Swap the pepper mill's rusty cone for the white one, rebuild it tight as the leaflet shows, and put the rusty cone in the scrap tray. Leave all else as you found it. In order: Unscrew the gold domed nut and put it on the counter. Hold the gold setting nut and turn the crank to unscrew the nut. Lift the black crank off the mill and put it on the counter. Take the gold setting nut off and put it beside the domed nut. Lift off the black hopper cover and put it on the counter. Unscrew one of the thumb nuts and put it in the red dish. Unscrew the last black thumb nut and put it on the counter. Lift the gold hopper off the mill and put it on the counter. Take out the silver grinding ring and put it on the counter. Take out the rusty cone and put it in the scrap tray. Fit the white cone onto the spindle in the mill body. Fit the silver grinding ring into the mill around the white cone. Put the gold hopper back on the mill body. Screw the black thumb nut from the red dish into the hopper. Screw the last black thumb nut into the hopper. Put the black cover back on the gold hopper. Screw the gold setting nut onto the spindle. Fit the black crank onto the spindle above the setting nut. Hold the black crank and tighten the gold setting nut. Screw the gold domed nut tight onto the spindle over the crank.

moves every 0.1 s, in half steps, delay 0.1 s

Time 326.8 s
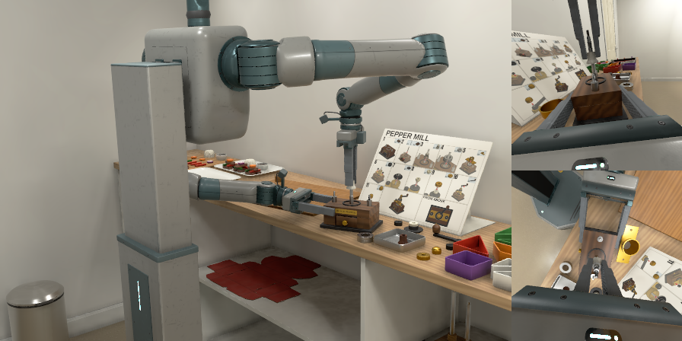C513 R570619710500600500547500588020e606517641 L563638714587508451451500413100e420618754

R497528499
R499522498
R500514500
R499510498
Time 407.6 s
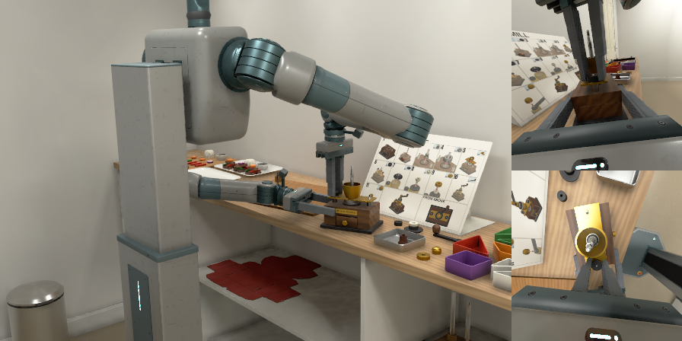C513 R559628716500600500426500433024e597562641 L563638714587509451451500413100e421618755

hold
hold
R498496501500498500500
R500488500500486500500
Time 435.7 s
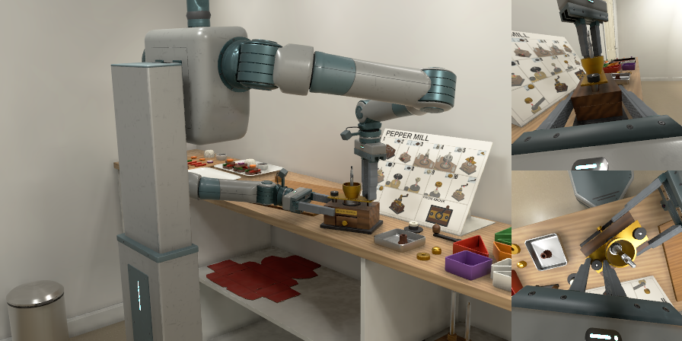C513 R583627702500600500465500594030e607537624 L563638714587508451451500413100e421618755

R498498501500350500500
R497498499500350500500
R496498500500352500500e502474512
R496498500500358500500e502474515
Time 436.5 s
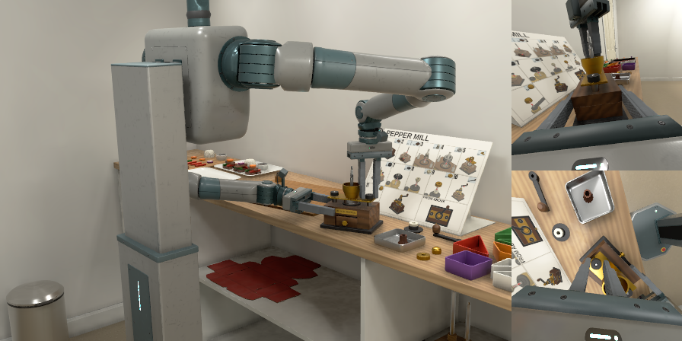C513 R583627702500600500401500486030e607531626 L563638714587508451451500413100e421618754

hold
hold
hold
R497498499500508500500
R497498499500544500500
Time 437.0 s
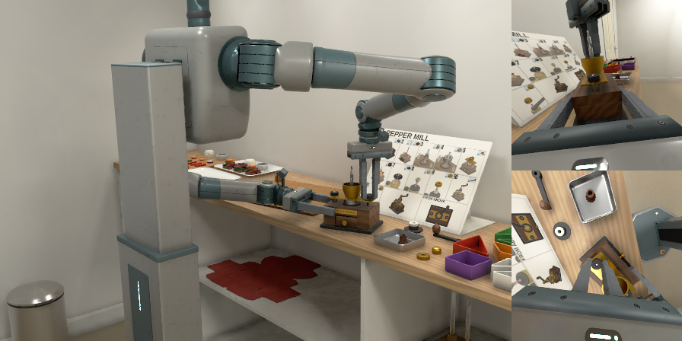C513 R583627702500600500401500484024e607530626 L563638714587508451450500413100e421618754

R497498499500588500500
R497498499500624500500
R497498499500640500500
R496498498500646500500e497522495
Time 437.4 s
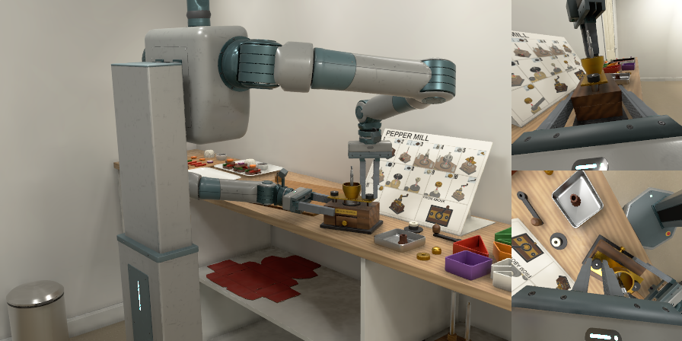C513 R583627702500600500402500520024e607532626 L563638714587508451450500413100e421618754

R495498498500648500500e497522495
R495498498500650500500e497522495
R496498500500650500500e497524495
R496498500500650500500e497526495 L501500502
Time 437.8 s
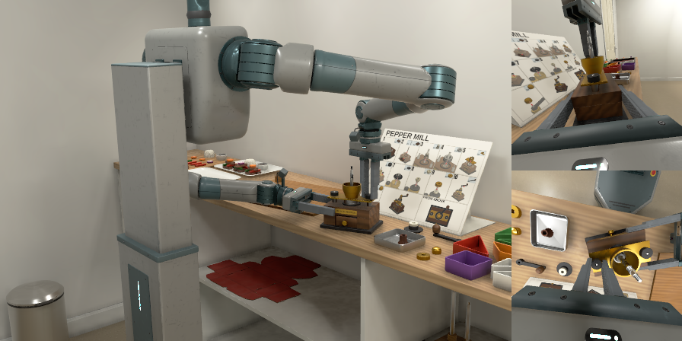C513 R583627702500600500446500584024e607536624 L563638714587508451450500413100e421618755

R496498500500650500500e496526493
R496498500501650502500e494526494
R494498501501650502500
R494498501501650502500
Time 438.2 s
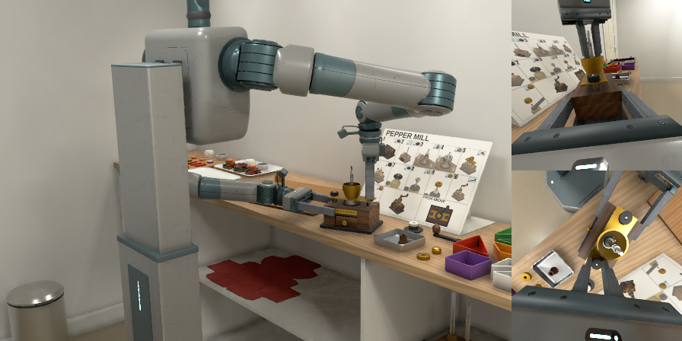C513 R583627702500600500524500597024e606540623 L563638714587508451450500413100e421618755

R494498501500650500500
R495498503500650500500
R497498502500648500500e493528495
R497498502502648499500e493526495
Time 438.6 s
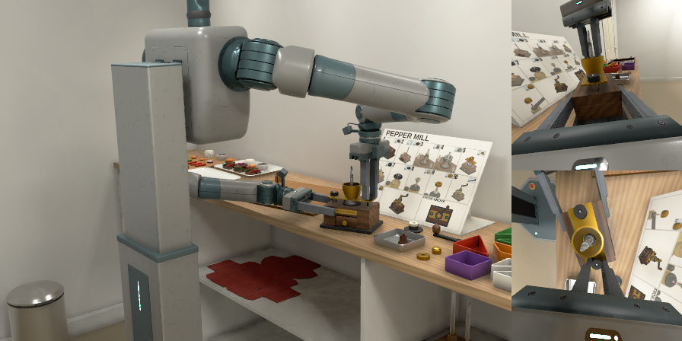C513 R583627702500600500587500550024e605544622 L563638714587509451450500413100e421618755

R497500502502650499500e493526495
R497500502502650499500e493528495
R498500504502650499500e493530495
R498500504502650499500
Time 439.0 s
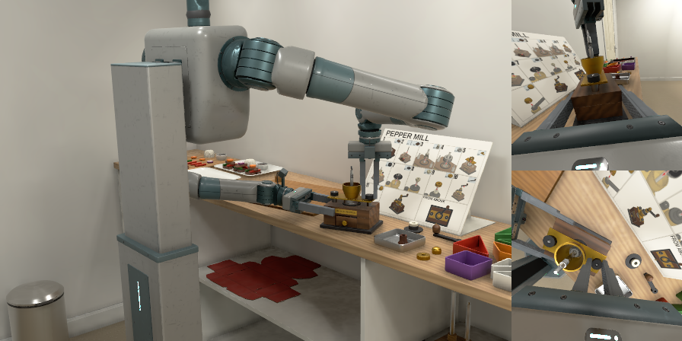C513 R583627702500600500596500471024e604548621 L563638714587509451450500413100e421618754

R498500504502650499500
R498500501502650499500
R498500501502650499500e488532495
R498500501500648500500e489532497
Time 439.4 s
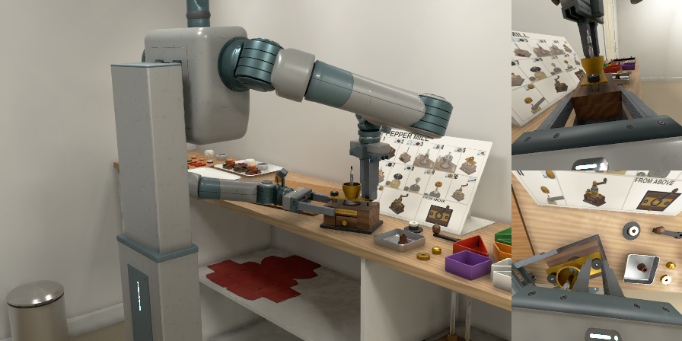C513 R583627702500600500545500411024e602554620 L563638714587509451451500413100e421618755

R498500501500650500500e489532497
R500500500500650500500e486534496
R500500500500642500500e486534496
R500500500500604500500
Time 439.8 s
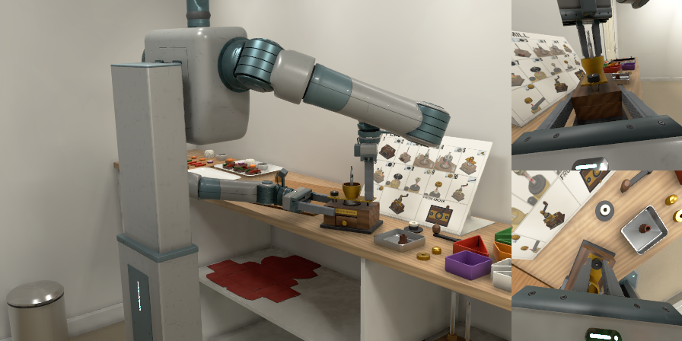C513 R583627702500600500477500403024e601559620 L563638714587508451451500413100e421618755

R499500498500560500500
R499500498500526500500
hold
hold
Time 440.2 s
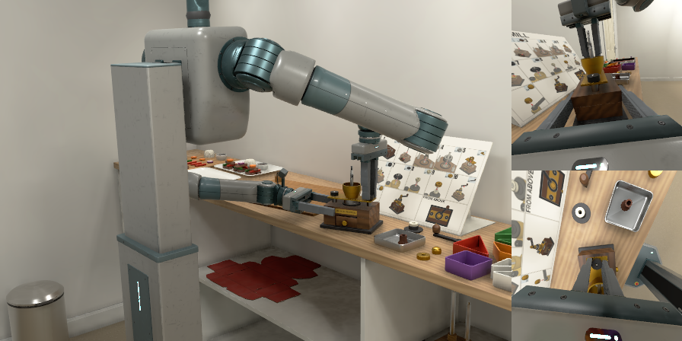C513 R583627702500600500429500429024e599562619 L563638714587508451451500413100e421618755

hold
hold
R501500497500500500515
R501500497500500500506
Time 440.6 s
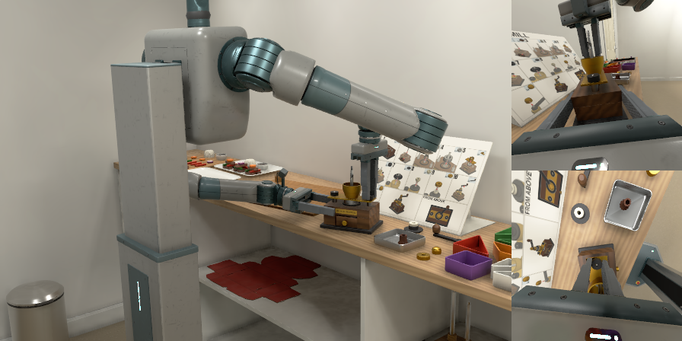C513 R583627702500600500428500430024e599562619 L563638714587508451451500413100e421618755

R499498498502492499500
R499498498502454499500
R497498499500412500500
R499498498500376500500
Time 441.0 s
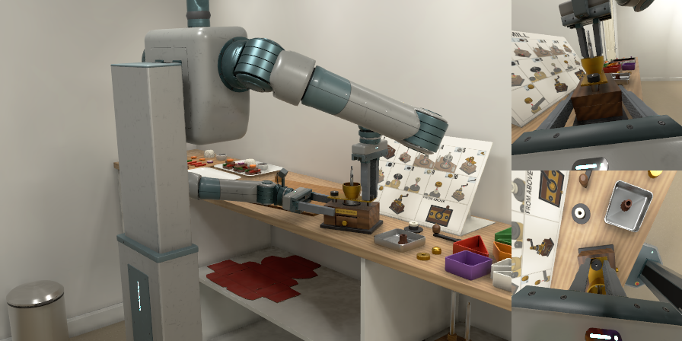C513 R583628702500600500430500429030e599562619 L563638714587508451451500413100e421618755

R500498500500360500500e514464508
R500498500500354500500e516462507
R498498501500352500500e514462508
R497498499500350500500e511466507
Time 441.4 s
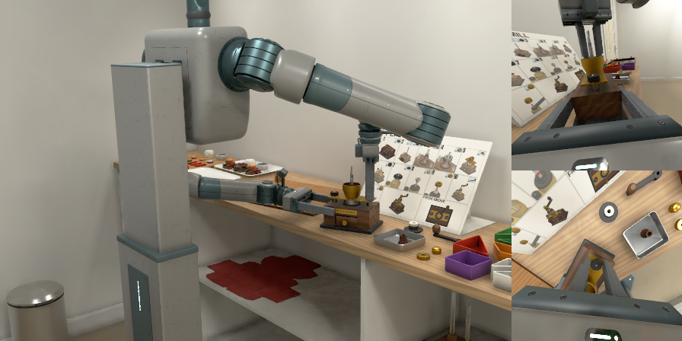C513 R584628702500600500495500400030e601557619 L563638714587508451451500413100e421618755

R497498499500350500500e511468507
R497498499500350500500e509470508
R498498501500352500500e509470508
R498496501500352500500e509470508
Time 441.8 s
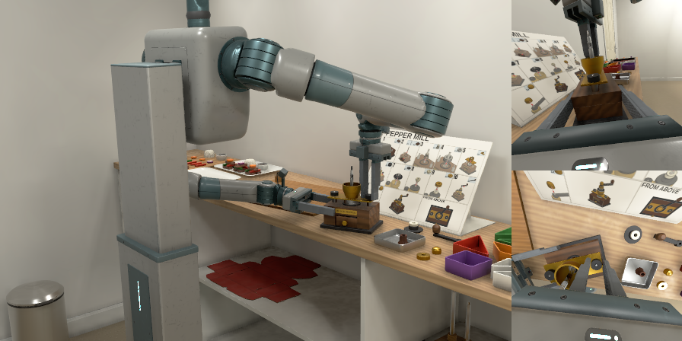C513 R583628702500600500569500428030e603552620 L563638714587509451451500413100e421618755

R497498499500350500500e508470509
R497498499500350500500e508472509
R499498498500350500500e508472509
R498498501500350500500e508472509
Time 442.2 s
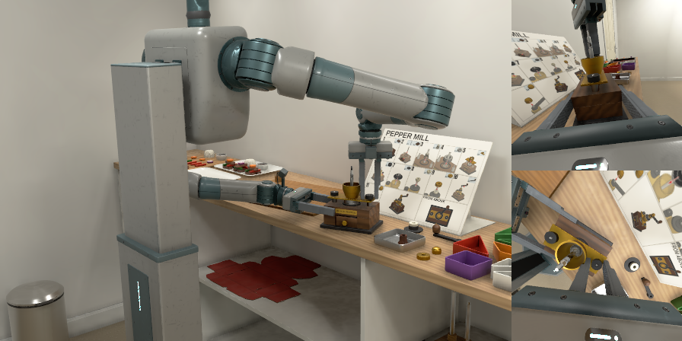C513 R583628702500600500600500500030e604547621 L563638714587508451451500413100e421618755

R497498499500350500500e508472509
R498498501502350499500e505472509
R499498498502352499500
R499498498502352499500
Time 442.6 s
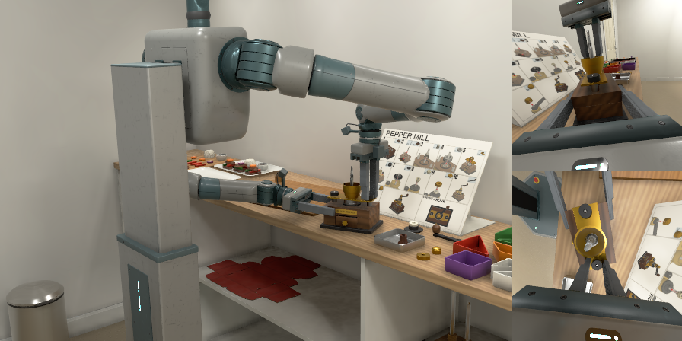C513 R583628702500600500569500573030e606542622 L563638714587508451451500413100e421618755

R499498498500352500500
R499498498500350500500
R500498500500350500500
R499498498500350500500e505472513
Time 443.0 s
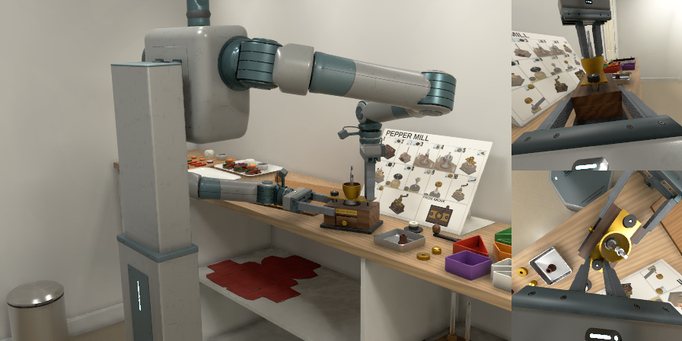C513 R583628702500600500505500600030e606539623 L563638714587508451451500413100e421618754

R499498498500350500500e505472513
R498498501502350499500e504472511
R497498499500352500500e503476510
R496498500500352500500e502476512
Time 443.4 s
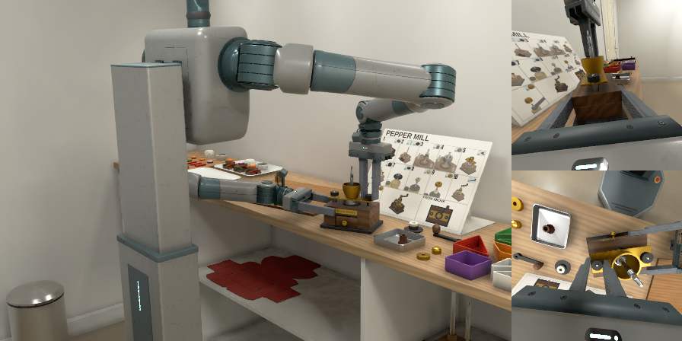C513 R583628702500600500424500565030e607535625 L563638714587508451451500413100e421618755

R496498500500358500500e502478512
R497498502500396500500
R497498502500438500500
hold
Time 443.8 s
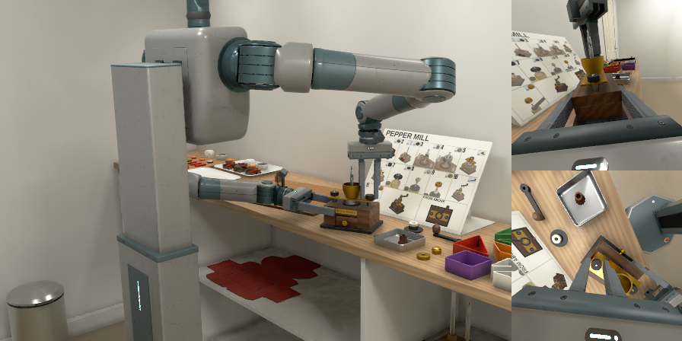C513 R583628702500600500400500496030e607531626 L563638714587508451451500413100e421618755

R499498498500492500480
hold
hold
hold
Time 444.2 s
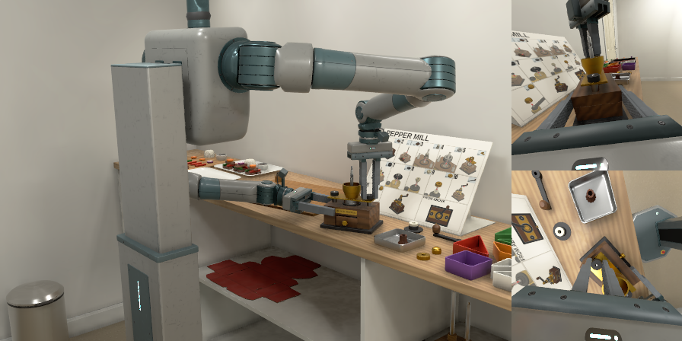C513 R583628702500600500401500484025e607530627 L563638714587509451451500413100e421618755

R496498498500508500500
R496498498500544500500
R496498498500588500500
R496498498500624500500
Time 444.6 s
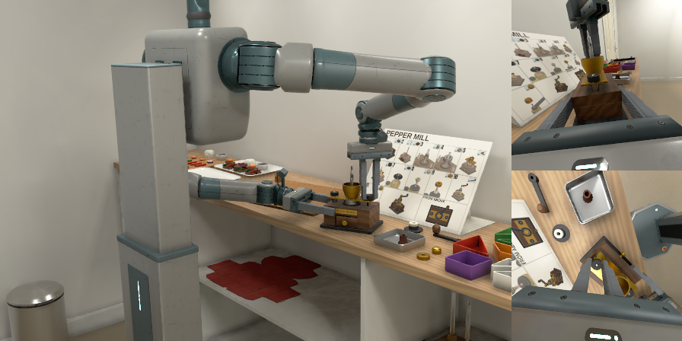C513 R583628702500600500400500495025e607531626 L563638714587508451451500413100e421618755

R497498499500642500500
R497498499500648500500e496524493
R497500499500650500500e496522493
R496498500500652500500e497522495
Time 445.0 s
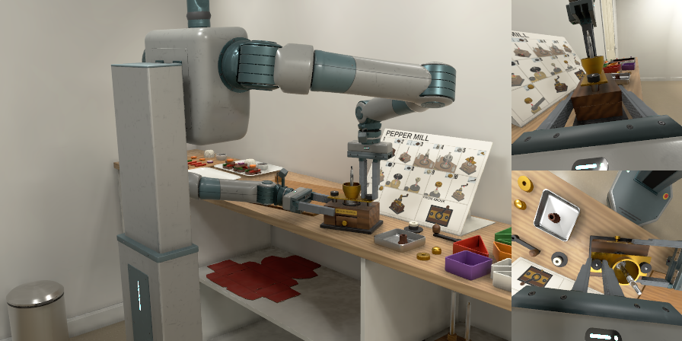C513 R583628702500600500417500555025e607535625 L563638714587508451450500413100e421618755

R496498500500650500500e496524493
R496498500500650500500e496526493
R496498500501650502500e496526493
R496500500500650500500
